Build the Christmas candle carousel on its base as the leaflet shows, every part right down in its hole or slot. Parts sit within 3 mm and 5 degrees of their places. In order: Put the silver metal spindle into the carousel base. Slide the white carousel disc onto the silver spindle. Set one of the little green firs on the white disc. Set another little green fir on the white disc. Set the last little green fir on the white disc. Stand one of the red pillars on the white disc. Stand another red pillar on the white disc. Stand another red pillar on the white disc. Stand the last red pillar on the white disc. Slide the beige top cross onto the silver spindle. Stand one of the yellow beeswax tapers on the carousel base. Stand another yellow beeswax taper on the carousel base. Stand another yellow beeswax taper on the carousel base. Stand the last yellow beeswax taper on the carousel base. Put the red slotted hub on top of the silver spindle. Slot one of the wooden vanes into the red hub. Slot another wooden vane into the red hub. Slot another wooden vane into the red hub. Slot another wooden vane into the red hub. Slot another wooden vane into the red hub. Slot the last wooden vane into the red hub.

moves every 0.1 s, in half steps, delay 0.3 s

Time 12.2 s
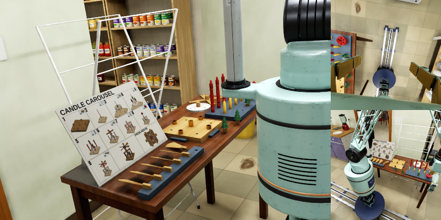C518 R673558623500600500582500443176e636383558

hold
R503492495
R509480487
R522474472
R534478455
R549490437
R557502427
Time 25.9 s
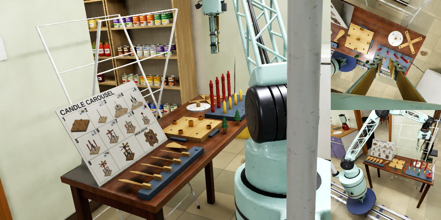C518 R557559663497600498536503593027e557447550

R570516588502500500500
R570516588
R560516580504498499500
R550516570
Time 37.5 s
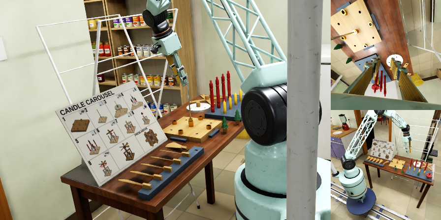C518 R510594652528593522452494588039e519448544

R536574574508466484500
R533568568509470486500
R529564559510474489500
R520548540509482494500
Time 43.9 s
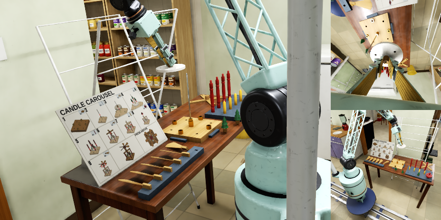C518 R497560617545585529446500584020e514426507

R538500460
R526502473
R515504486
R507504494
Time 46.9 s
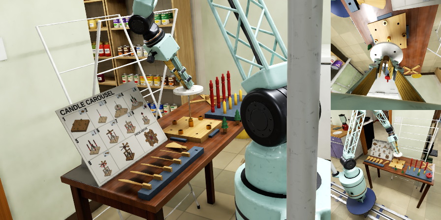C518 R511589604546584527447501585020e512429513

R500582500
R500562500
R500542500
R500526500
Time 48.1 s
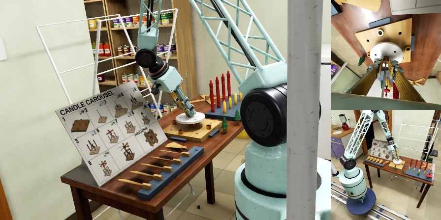C518 R510617604545585528446500584020e503443530

hold
hold
hold
hold
hold
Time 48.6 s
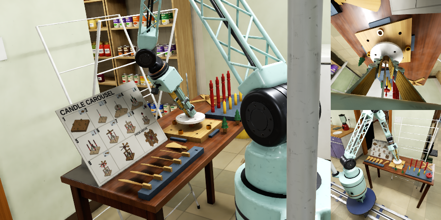C518 R510617604545585528446501584036e503443530

hold
hold
R492486494
R480470486
R467460473
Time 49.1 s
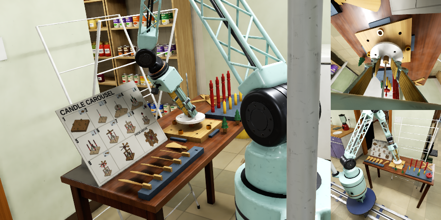C518 R510617604545585528446501584040e503443530

R463462464500502500505
R476468452497506503500
R497476445496510507504
R528482444495514512500
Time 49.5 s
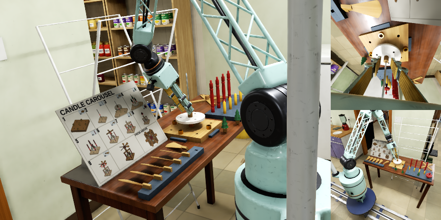C518 R504609599545585529446500584040e502438522

R553488446492518516500
R580494456490522519500
R596498471489524521504
R601506490489526523500
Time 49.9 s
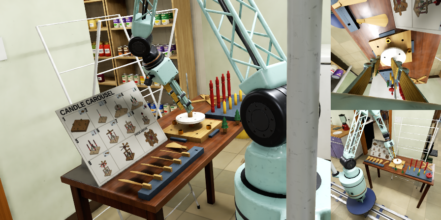C518 R509605587541589523454498589044e509431514

R596514506489524521500
R586524516490522517500
R579534522493520514500
R561538522496516511500
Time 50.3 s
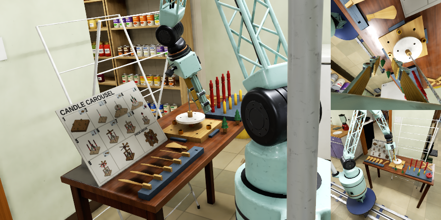C518 R527606584530595512469498595048e523427514

R536536514497508505500
R514526505500502500500
R504512501
hold
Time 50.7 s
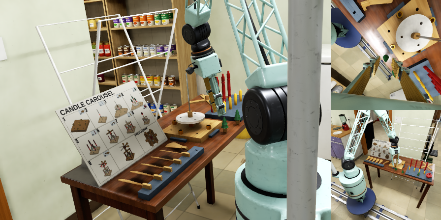C518 R542613588520598503482500598048e537429523

hold
hold
hold
R502512501
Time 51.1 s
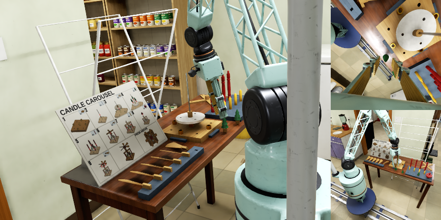C518 R543615589520598504482500598048e538431526

R504526501
R507540502
R509544502
R511548502
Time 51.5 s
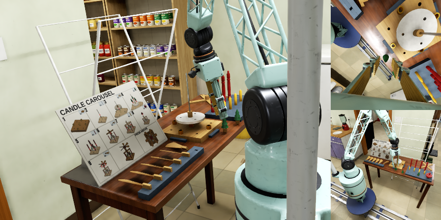C518 R543618589520598504482500598048e538433529

R509546502
R509536502
R506526501
hold
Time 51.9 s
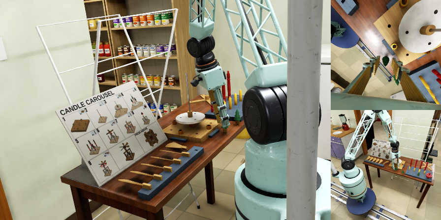C518 R545627589521598503482501598048e537437535

R500504500
hold
hold
R500500500
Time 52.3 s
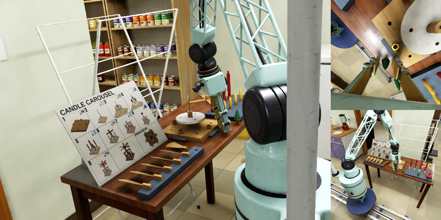C518 R546632589520598504482500598048e537441540

R500500500500500500460
R500500500500500500460
R500500500500500500460
R500500500500500500461
hold
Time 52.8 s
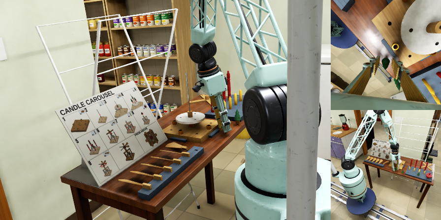C518 R546632589520598504482500598045e537441540

hold
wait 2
R498484499
R493466496
R478448485
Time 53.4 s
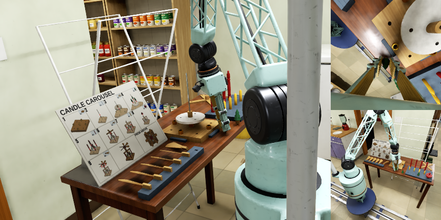C518 R546632589520598504482500598029e537441540

R459440477
R439436467
R422442467
R410452474
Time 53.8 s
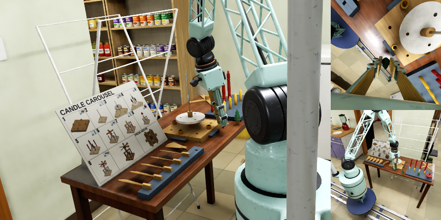C518 R543623587520598504482499598029e537436534

R404460484
R400466503
R403472523
R412478544
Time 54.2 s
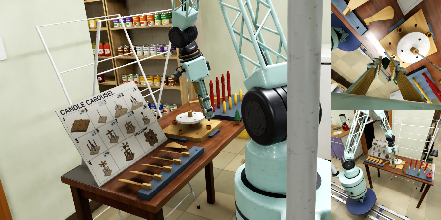C518 R523610581522597505482499598029e527428517

R424484561
R445494573
R464506574
R482520572
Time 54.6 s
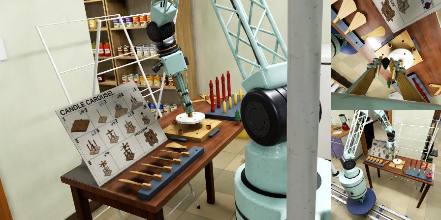C518 R504604589522598503482501598029e518431519

R494528561504500501500
R502532541
R503530520
R503518505
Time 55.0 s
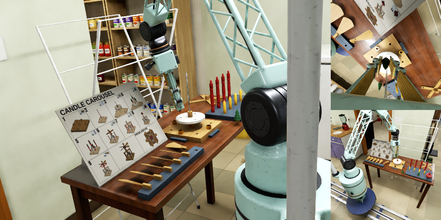C518 R499607602521598502482502598029e515436527

hold
R500500500
hold
hold
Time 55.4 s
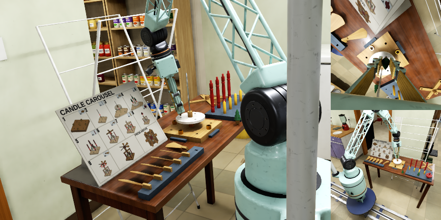C518 R500611606521598504482500598029e514440532

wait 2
R500502502
R500506502499500502500
R500510500
R500510500
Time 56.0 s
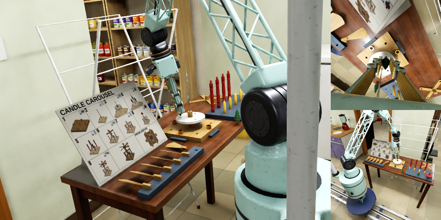C518 R500612606521598504482500598029e514440532

R500510500
R500512500
R500512500
R500510500
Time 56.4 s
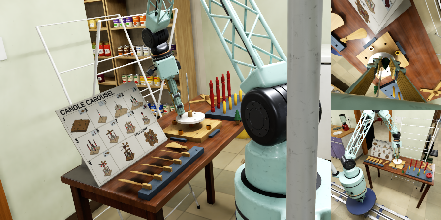C518 R500614606520598503482500598029e514441533

hold
hold
hold
hold
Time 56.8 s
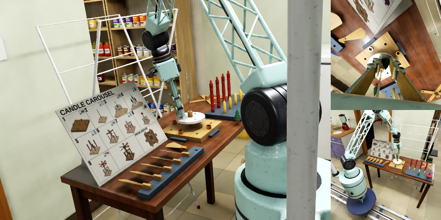C518 R500616606520598503482500598029e514442534

R500500500500500500519
hold
hold
hold
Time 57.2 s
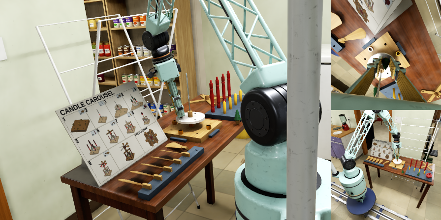C518 R500616606520598503482500598031e514442535

hold
hold
R496482499500502500500
R492462500500504500500
R488436501500512500500
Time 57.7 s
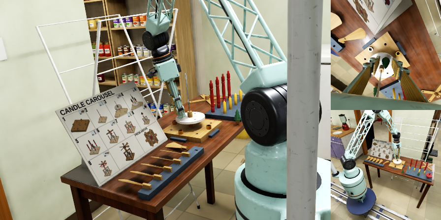C518 R500616606520598503482500598049e514442534

R487424507500520500500
R494420518498526499500
R500426535498528499500
R514442550498528499500
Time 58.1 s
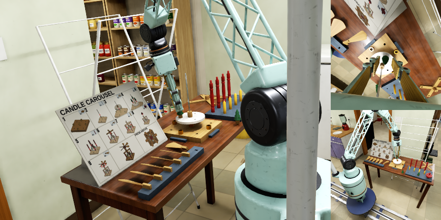C518 R497604606520598503490499600049e515437529

R527458561498530500500
R545478569500534500500
R560490570500536498500
R577502556500538498500
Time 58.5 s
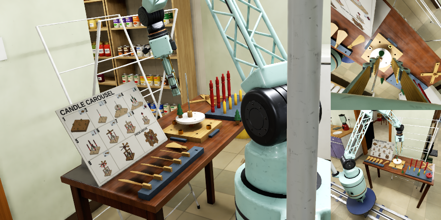C518 R500590616520598497512500599049e519437530

R587514539501538498500
R592518515502538500500
R592522499502538500500
R593526484501538498500
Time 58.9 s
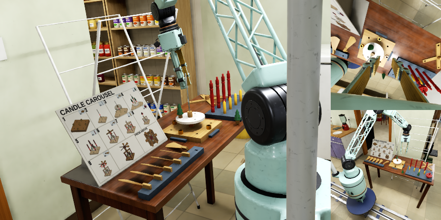C518 R515590628518598491539501592049e527443540

R589530475501538498500
R590534470501538498500
R591538466500538498500
R590542464500538498500
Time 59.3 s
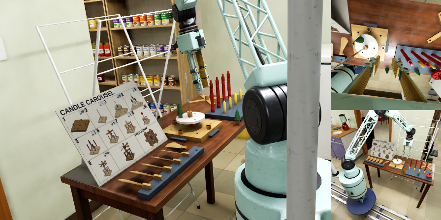C518 R532594626515598487561501579049e535443543

R588548463500536498500
R576552465500530498500
R561554471499526496500
R539544481499518496500
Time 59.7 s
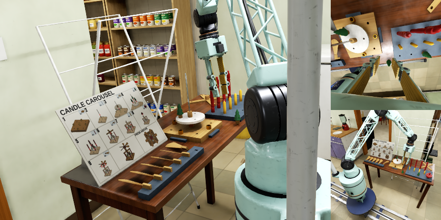C518 R552603619511598483581501558049e547443544

R520534489500508498500
R506520492500502498500
hold
hold
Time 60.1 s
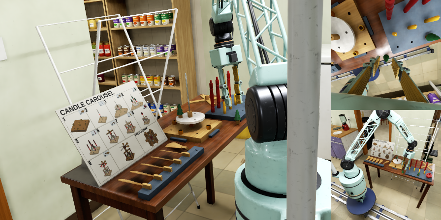C518 R563614613508598481590501543049e556446548

hold
hold
R501518498
R503538495
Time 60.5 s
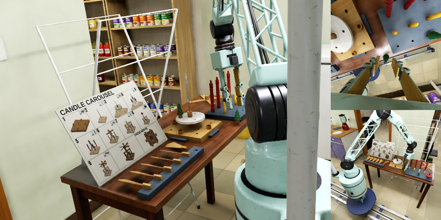C518 R563615613509598481590500543049e556446549

R506556490
R505558488
R506554490
R502540493
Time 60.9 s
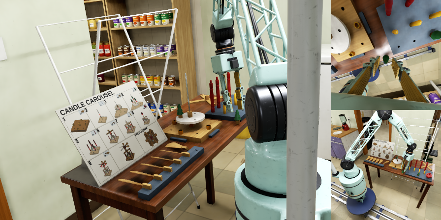C518 R564621612509598481590500543049e556448551

R501520496
R500508498502500500500
hold
hold
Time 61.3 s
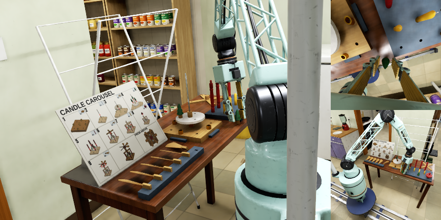C518 R565631610509598480590501543049e557453556

hold
R500500500500500500460
R500500500500500500460
R500500500500500500460
R500500500500500500460
